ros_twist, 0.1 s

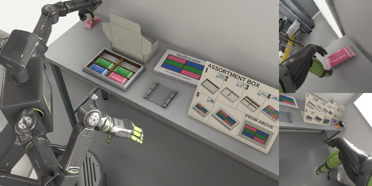R 407 -368 300, 0 0 -100, 100 0 0, 96, tips 15 -12 123, 21 106 124, 4 106 125, -13 107 122, -28 104 102. L 334 728 55, 1 0 -100, 75 -66 1, 61, tips 15 -9 124, 24 -84 126, 6 -85 126, -10 -40 66, -22 -39 60. Base. Camera 374 -1019 1329, 10 64 -76, 98 -19 -3

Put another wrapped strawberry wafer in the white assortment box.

right_twist: {linear: {x: 0.004, y: 0.002, z: -0.001}, angular: {x: 0.00, y: 0.00, z: 0.00}}
right_gripper: {position: 0.096}
right_thumb: {thumb_x: 0.000, thumb_y: 0.000, thumb_z: 0.000}
right_index: {index_x: 0.000, index_y: 0.000, index_z: 0.000}
right_middle: {middle_x: 0.000, middle_y: 0.000, middle_z: 0.000}
right_ring: {ring_x: 0.000, ring_y: 0.000, ring_z: 0.000}
right_little: {little_x: 0.000, little_y: 0.000, little_z: 0.000}
left_twist: {linear: {x: 0.012, y: 0.016, z: -0.114}, angular: {x: 0.00, y: 0.00, z: 0.00}}
left_gripper: {position: 0.061}
left_thumb: {thumb_x: 0.000, thumb_y: 0.000, thumb_z: 0.000}
left_index: {index_x: 0.000, index_y: 0.000, index_z: 0.000}
left_middle: {middle_x: 0.000, middle_y: 0.000, middle_z: 0.000}
left_ring: {ring_x: 0.000, ring_y: 0.000, ring_z: 0.000}
left_little: {little_x: 0.000, little_y: 0.000, little_z: 0.000}
cmd_vel: {linear: {x: 0.000, y: 0.000}, angular: {z: 0.00}}
